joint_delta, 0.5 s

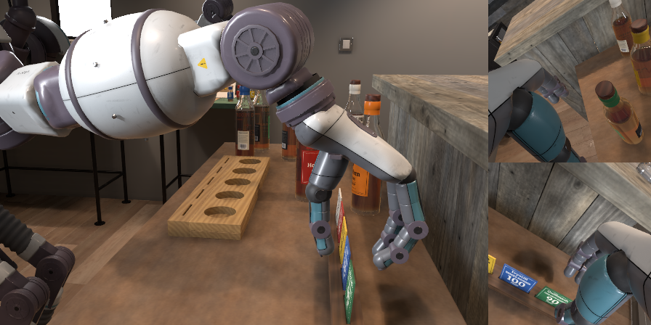R joints 107 52 -42 38 63 -70 -14, 892 -760 110, -5 1 -100, 99 -15 -6, 43, tips 22 24 154, 30 89 155, 6 88 155. L joints 90 38 -22 107 44 -109 29, 781 287 238, 0 0 -100, -100 0 0, 119, tips 21 14 152, 30 -130 154, 6 -130 154. Torso joints 353. Camera 765 -1247 335, -1 97 -25, 100 1 0

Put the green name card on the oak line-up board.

R494502501506500505503494t500505500i500497500m500499500
